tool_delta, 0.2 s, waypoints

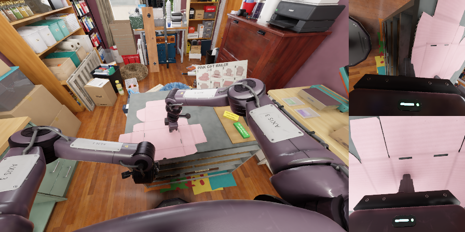R -22 632 429, -11 99 -1, 16 1 -99, 0. L -121 625 215, -8 88 46, -14 -47 87, 0. Base. Head -9 49. Camera 649, 0 75 66, 100 0 0

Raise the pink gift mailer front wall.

R502503509499500500500 L494531488505500500500 B500500500
